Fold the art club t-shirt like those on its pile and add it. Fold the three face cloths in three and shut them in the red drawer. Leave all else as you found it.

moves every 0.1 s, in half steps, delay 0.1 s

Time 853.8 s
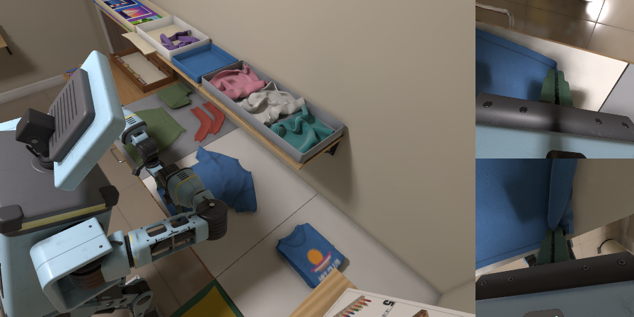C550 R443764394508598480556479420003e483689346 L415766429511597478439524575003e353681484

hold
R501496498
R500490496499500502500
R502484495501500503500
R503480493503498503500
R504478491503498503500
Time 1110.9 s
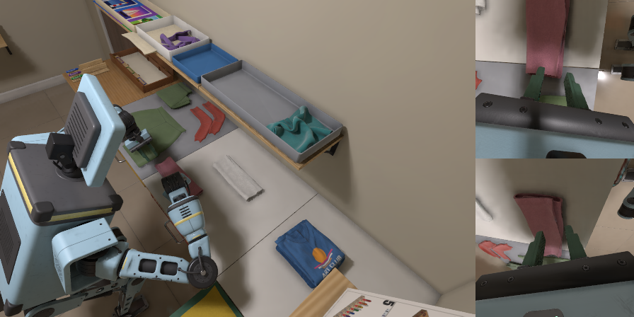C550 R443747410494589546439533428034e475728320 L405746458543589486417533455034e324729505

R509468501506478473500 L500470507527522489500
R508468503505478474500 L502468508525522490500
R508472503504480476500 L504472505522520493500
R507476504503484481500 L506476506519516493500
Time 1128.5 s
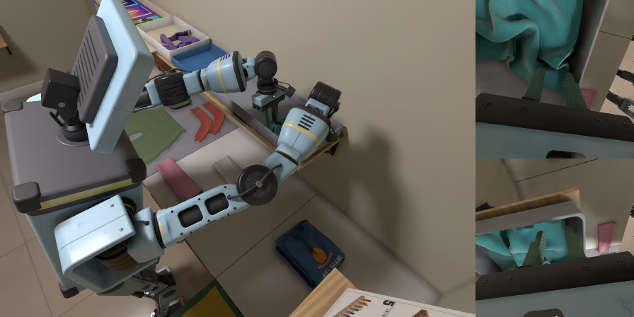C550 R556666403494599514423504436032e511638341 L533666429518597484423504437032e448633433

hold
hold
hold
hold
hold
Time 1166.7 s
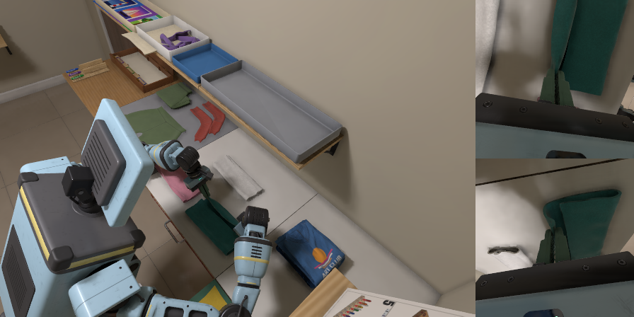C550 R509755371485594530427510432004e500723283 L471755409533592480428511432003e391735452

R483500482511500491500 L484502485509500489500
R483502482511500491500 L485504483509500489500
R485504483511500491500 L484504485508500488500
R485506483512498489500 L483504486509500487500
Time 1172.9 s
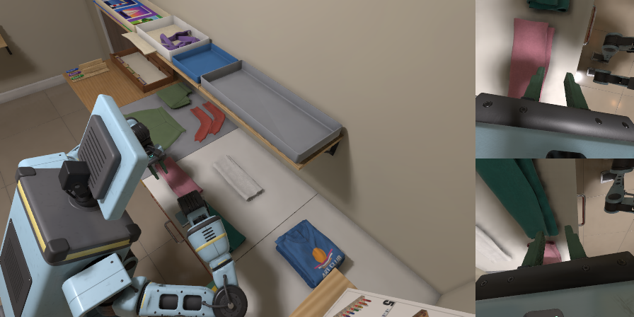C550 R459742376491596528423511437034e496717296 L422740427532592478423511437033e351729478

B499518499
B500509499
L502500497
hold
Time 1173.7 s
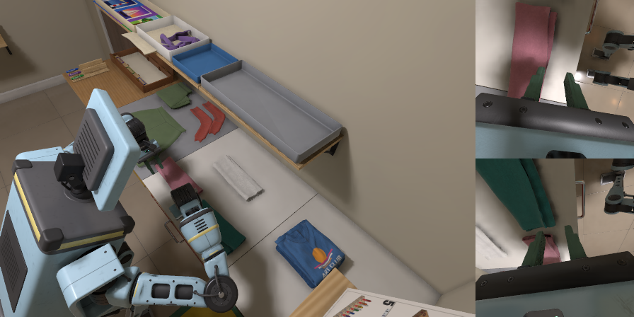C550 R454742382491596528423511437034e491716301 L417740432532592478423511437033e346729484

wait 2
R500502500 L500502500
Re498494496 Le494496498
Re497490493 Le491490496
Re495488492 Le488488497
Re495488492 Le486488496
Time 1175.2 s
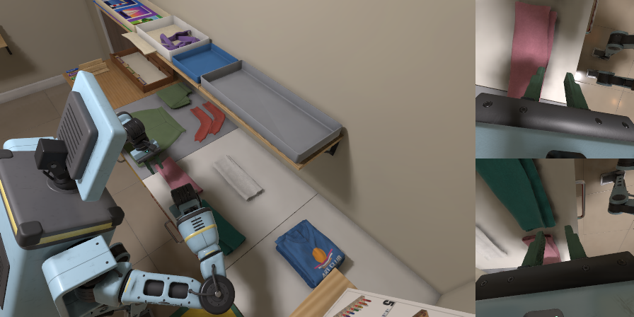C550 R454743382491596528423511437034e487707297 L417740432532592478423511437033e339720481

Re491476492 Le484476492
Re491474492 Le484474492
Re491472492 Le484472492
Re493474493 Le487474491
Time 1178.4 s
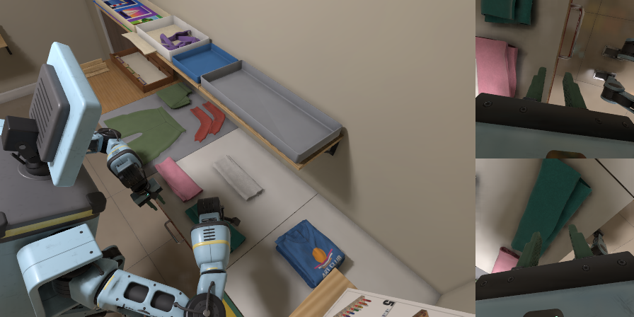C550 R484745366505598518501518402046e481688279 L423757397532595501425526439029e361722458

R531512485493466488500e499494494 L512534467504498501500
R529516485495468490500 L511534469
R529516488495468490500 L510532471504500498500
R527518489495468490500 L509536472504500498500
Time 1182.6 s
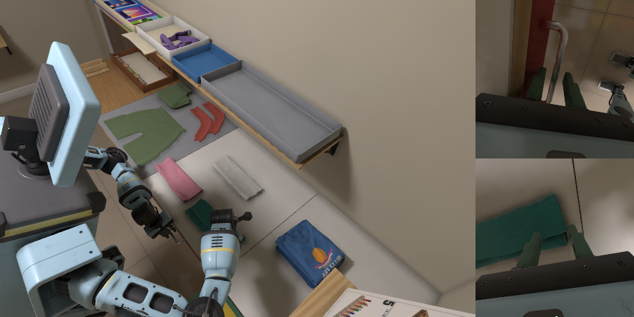C550 R500754359516598513563501422046e481688276 L432790382533594509426531440029e368733439

hold
L500500500502500501487
hold
L500498500500500500500
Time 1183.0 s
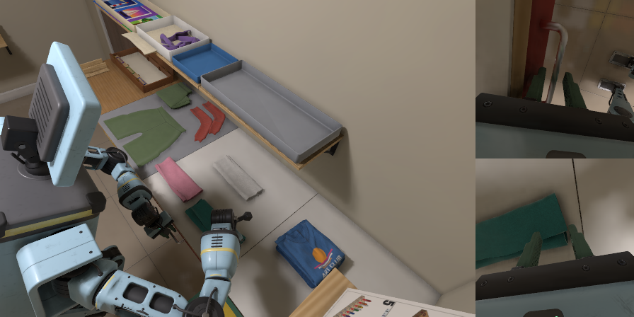C550 R500754359516598513563501422046e481688276 L432790382532594509426531440019e368733439

hold
hold
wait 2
L495500497
L492500495499500502500
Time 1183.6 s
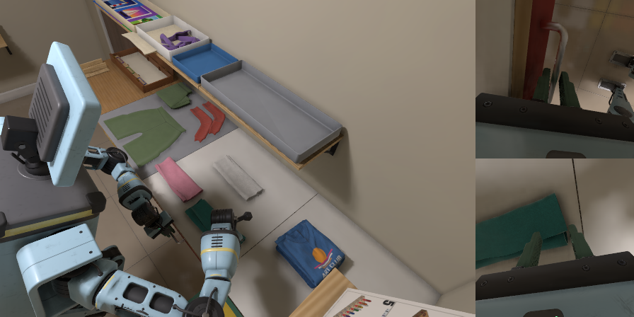C550 R500754359516598513563501422046e481688276 L432789382532594509426531440016e368733439

L491502492
L488502490499500502500
L484502487498500503500
L484502487
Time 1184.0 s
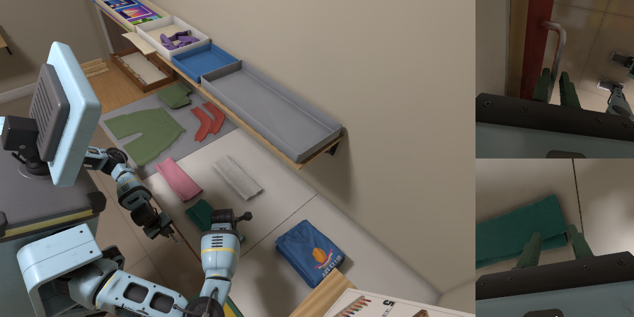C550 R500754359516598513563501422046e481688276 L431789381532594509426531440017e368733439

L486502488498500503500
L486502488
L488504490498502503500
L488504490
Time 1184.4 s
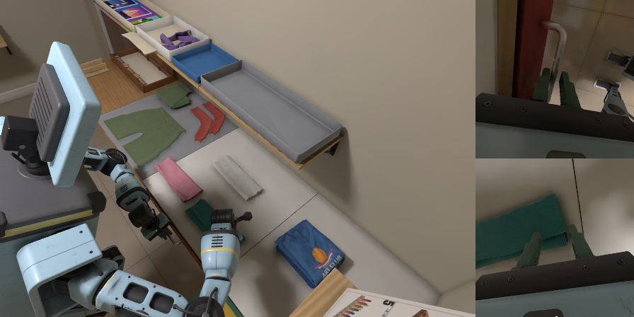C550 R500754359516598513563501422046e481688276 L429789380531595508426529439018e367734438

L486504488496500502500
L487504487
L489504488498500503500
L491504492
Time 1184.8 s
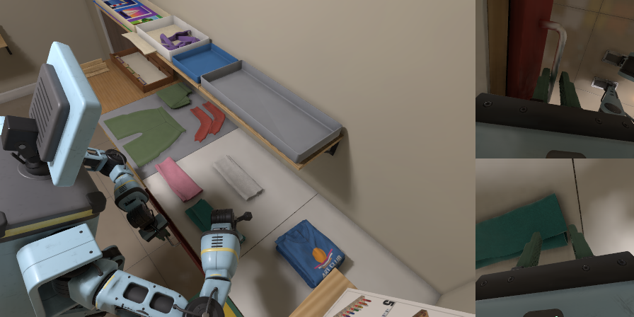C550 R500754359516598513563501422046e481688276 L427789378530595507426528438018e367735438

hold
L496504495
hold
L494504494
L489504491497502505500
L484504485496502507500
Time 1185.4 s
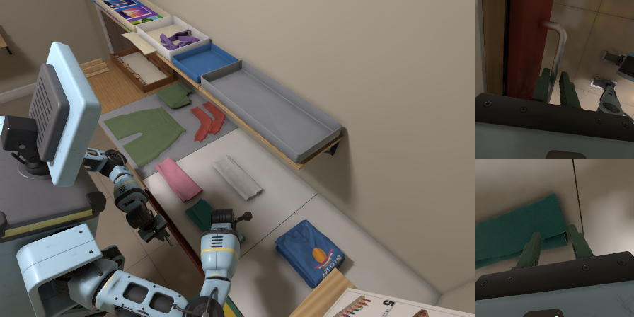C550 R500754359516598513563500422046e481688276 L426789377530595506426527438018e367735438

L475506479495502508500
L470506476492502509500
L467506474491502511500
L465506473491502513500
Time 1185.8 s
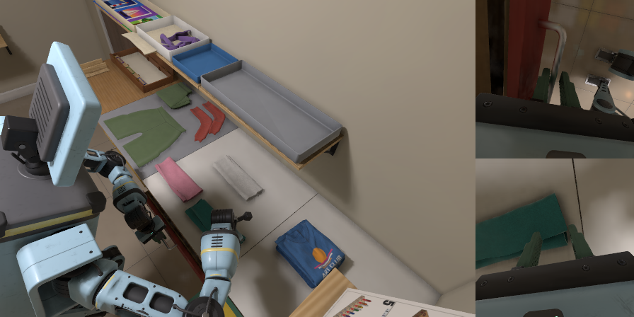C550 R500754359516598513563501422046e481688276 L422790374526597503425522438018e366736437

L464506471490502515500e496506495
L463506473491500513500e495506497
L463506473491500513500
L462504470490502512500
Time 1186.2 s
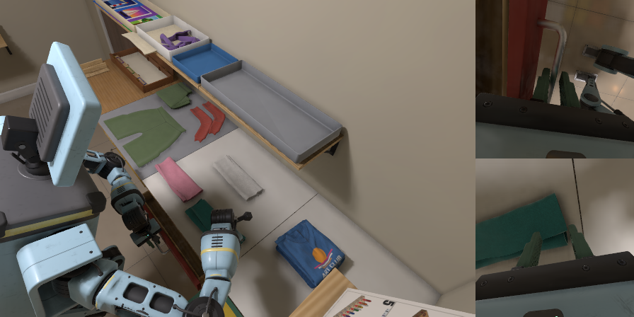C550 R500754359516598513563501422046e481688276 L416790369518598496423511437018e364738436

L465502473490502512500
L465502473491502513500
L464504474492502512500
L464504471491500511500
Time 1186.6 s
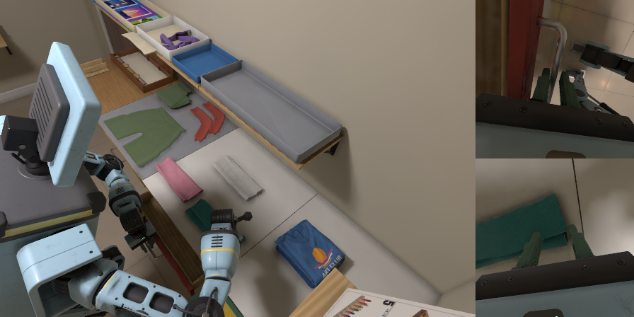C550 R500754359516598513563501422046e481688276 L409790364509599490422500437017e363740434

L462502470490500512500
L465500470492502512500
L465500473492502512500
L464500471491500511500
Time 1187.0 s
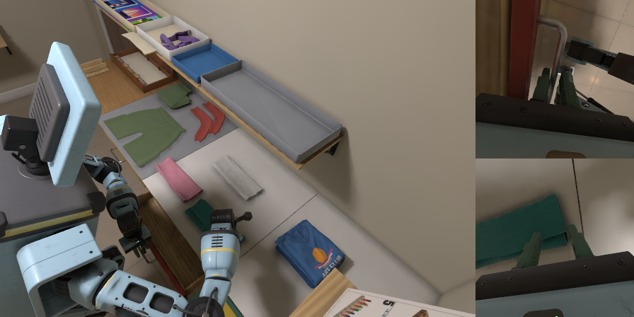C550 R500754359516598513563501422046e481688276 L403790359502599484423491437017e360742432

L467500474491500511500
L469500478491502511500
R500500500 L475500484495502508500
L480500487496500507500
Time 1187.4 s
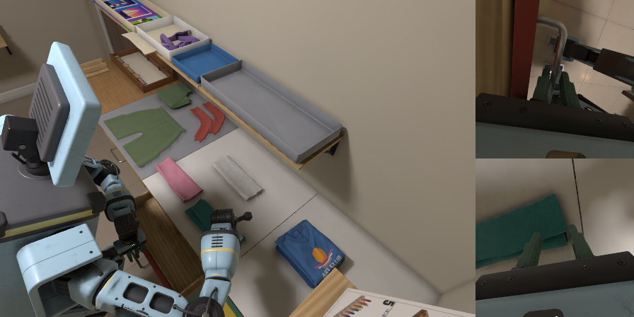C550 R500754359516598513563501422046e481688276 L397790354495597478423482438017e358744431

L487500491
hold
hold
L493500496
L492500495
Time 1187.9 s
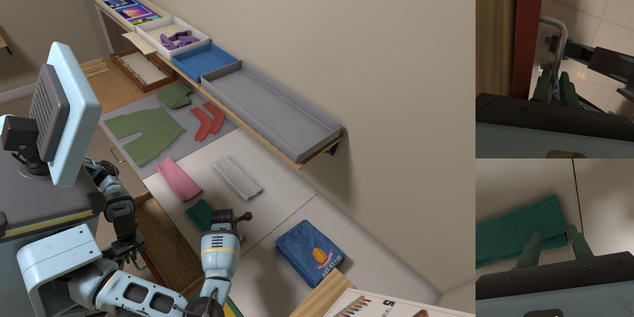C550 R500754359516598513563501422046e481688276 L395790352493597476424479438017e357745430

L488500492
L488500490
L486500488
L488500490499502502500
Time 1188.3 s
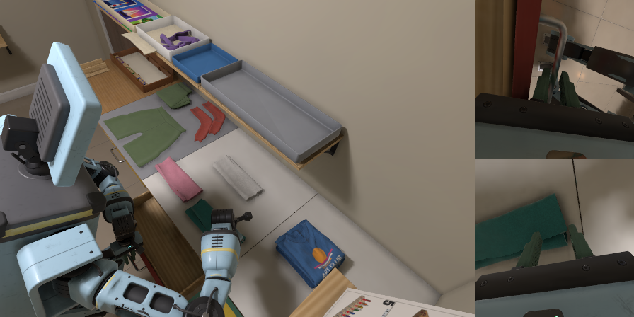C550 R500754359516598513563501422046e481688276 L393790351492597476424479438017e357745429

L488500490
L488500490
L486500488
L486500488
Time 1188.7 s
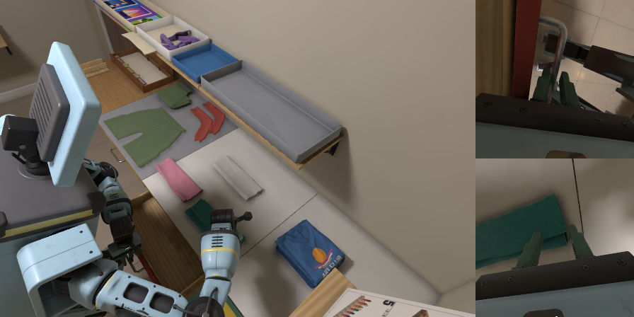C550 R500754359516598513563501422046e481688276 L392790350492597476424478439017e356746429

L487500487
L487500487499500502500
L487500487
L487500487
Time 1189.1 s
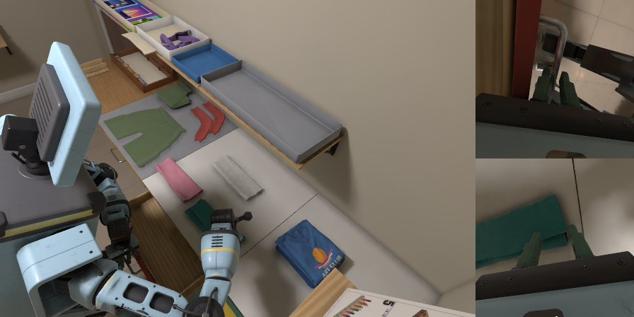C550 R500754359516598513563500422046e481688276 L390790348492597476424478438017e356746428

L489500488499502502500
L489500488
L488500490
L488500490
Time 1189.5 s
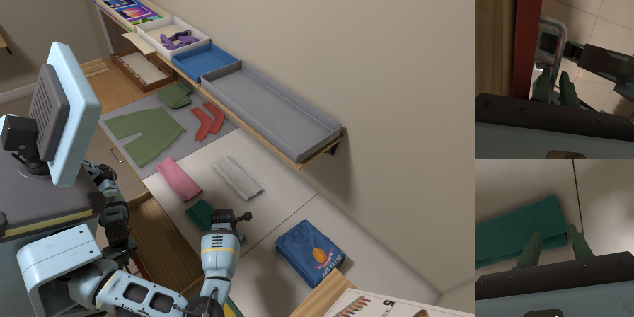C550 R500754359516598513563500422046e481688276 L388790347491597476424478438017e355747426

L488500490
L486500488
L486500488498500503500e501500498
L486500488
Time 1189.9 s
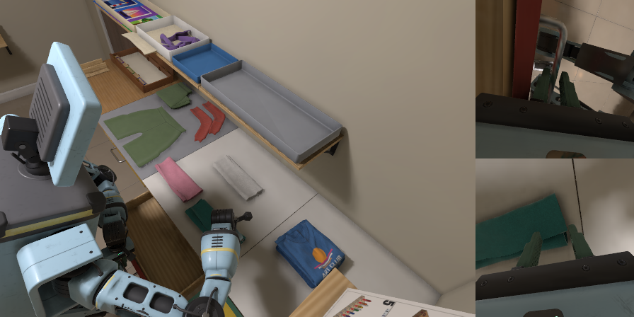C550 R500754359516598513563501422046e481688276 L386790345491597476424478439017e355748426

L488500490
L486500488
L485500490
L485498490
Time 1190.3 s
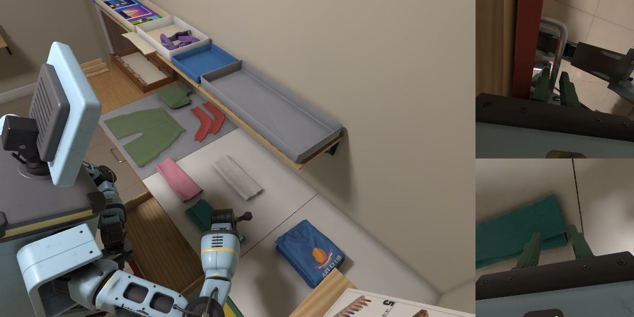C550 R500754359516598513563501422046e481688276 L384790343490596475425477438017e355748425

L485498490499502502500
L488498490
L489500491
hold
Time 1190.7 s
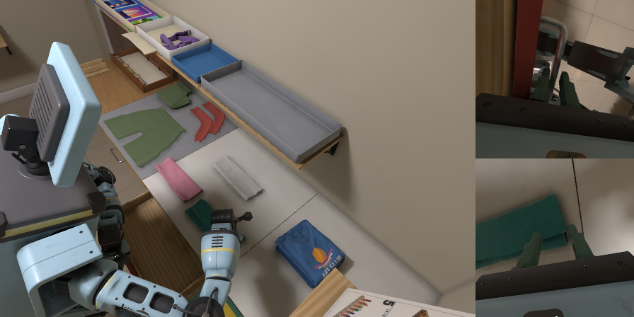C550 R500754359516598513563501422046e481688276 L382790342490596475425476439017e354748424

hold
L495498497
L497496498
L497494498
L498490499
L499486502497500501500
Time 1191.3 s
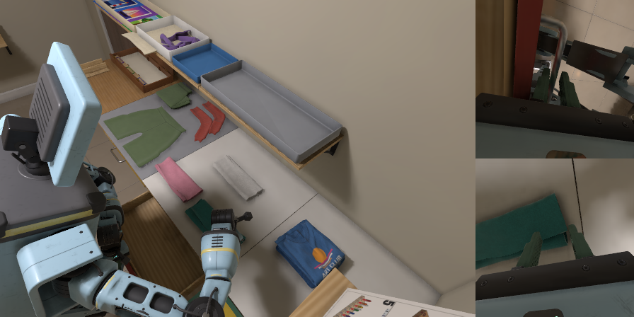C550 R500754359516598513563501422046e481688276 L382790342490596475425476439017e354748424

L501482503
L501480506
L503478507
L505474508
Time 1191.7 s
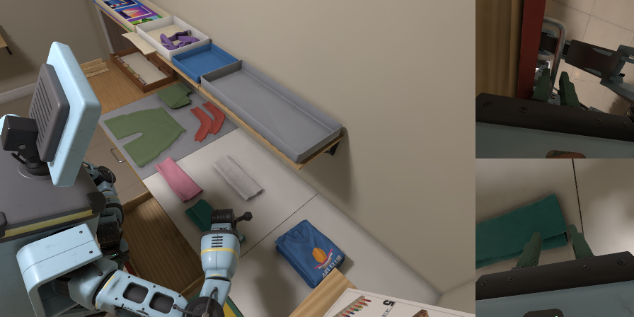C550 R500754359516598513563501422046e481688276 L382787342489596474425475439017e354748425

L506470509
L505464510498500499505
L504458512
L501454513
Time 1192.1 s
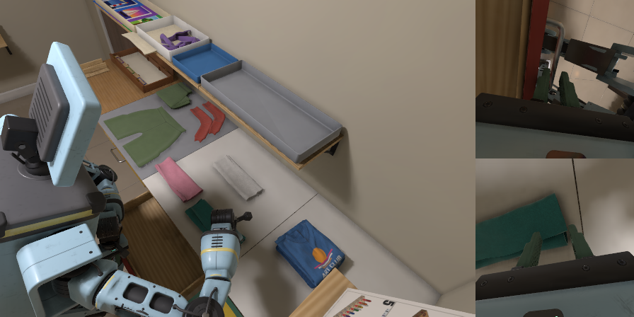C550 R500754359516598513563501422046e481688276 L383780344490596473425475439022e356747426

L504454512
L507460512e528482511
L505476508e526482512
hold
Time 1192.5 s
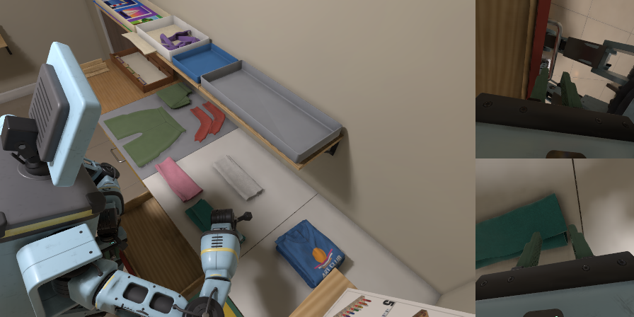C550 R500754359516598513563501422046e481688276 L383770347490596473425475439021e360744428

hold
hold
L510488507503512495504e527478510
L521476516505524492500e555454522
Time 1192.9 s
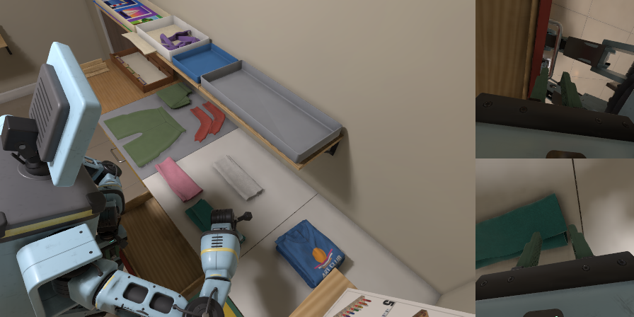C550 R500754359516598513563501422046e481688276 L384769347490596473425475439021e361743429

L530470524507530490500e567440529
L536470529507532490506e561434531
L546470532508534488500e551438528
L552474537508534488500
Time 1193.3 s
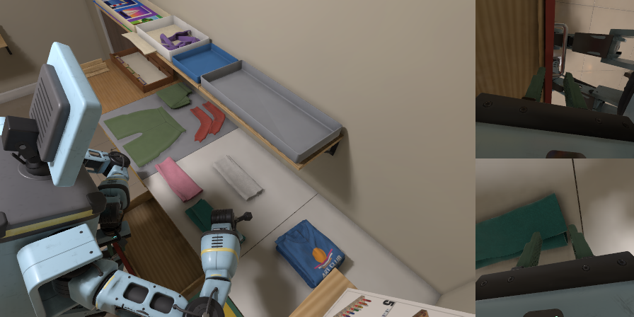C550 R500754359516598513563500422046e481688276 L390763352492598480412484455031e374731434

L557476540508534488500
L562478541506534487505
L564480542506534487500
L565482543508534488500
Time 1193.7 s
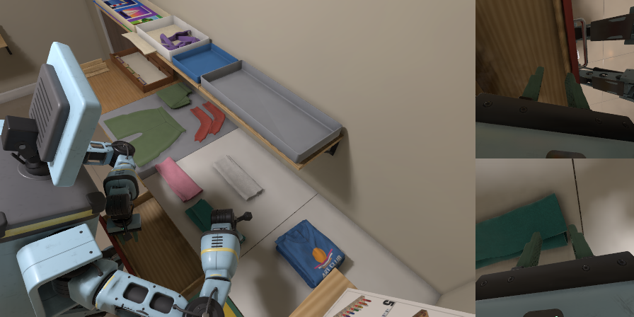C550 R500754359516598513563501422046e481688276 L402758360497599486402494479036e381721439

L564488542509534487500
L562492541508532488504
L557494540507530490500
L553498539508528491500
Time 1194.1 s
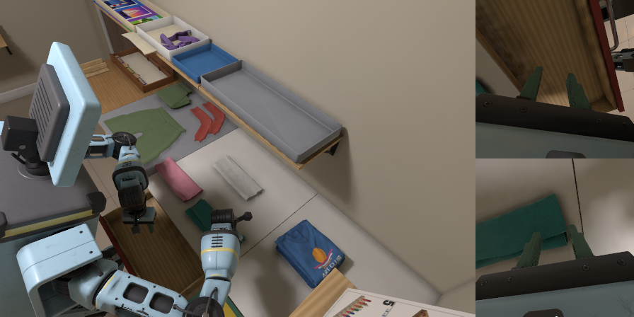C550 R500754359516598513563500422046e481688276 L416755369503600492400503504040e384712444

L552502537509528494500
L554502538509526497500
L554500538509526497500
L551500538509526497500
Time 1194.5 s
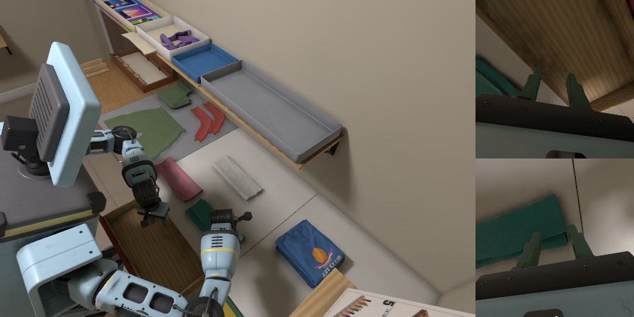C550 R500754359516598513563500422046e481688276 L428755378506600497403507525040e386706446

L551500538510526495500
L551502538510524495507
L554502538509524497500
L554502538509526497500
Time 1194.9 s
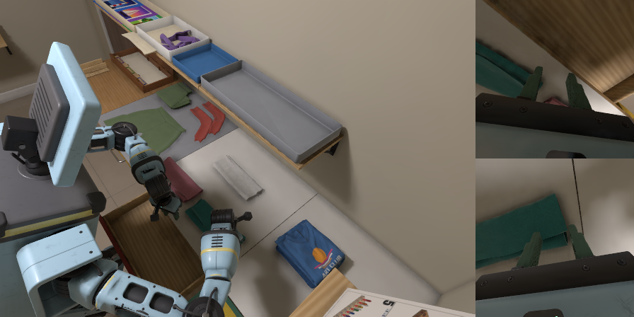C550 R500754359516598513563500422046e481688276 L439755386509600503410507544041e388701446

L552502537509526497500
L551504536509524497500
L546502532509520497500
L540502531508518495500
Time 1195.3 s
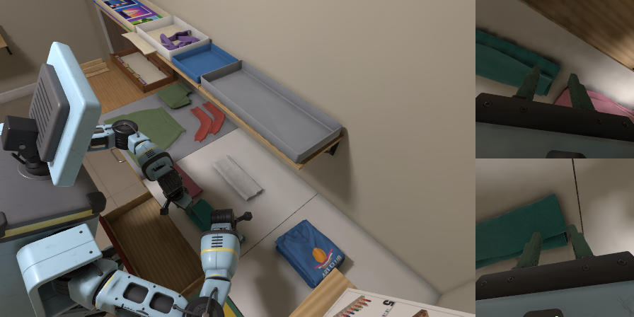C550 R500754359516598513563500422046e481688276 L450756394512599508421505561047e390697444

L533502526507516497500
L528502523507514497500
L522502517504512498500e508488495
L520502513503510499500
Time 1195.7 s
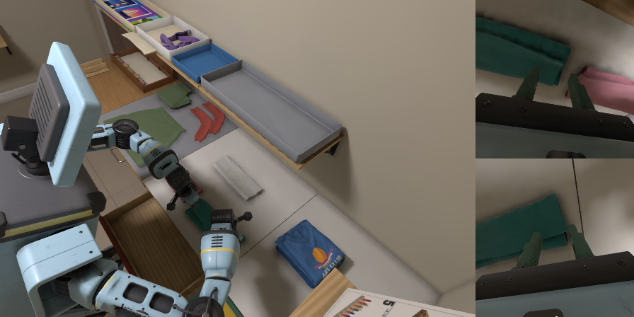C550 R500754359516598513563500422046e481688276 L458756400515598512429502570047e391695443

L512500508
hold
hold
L500500500501500498500
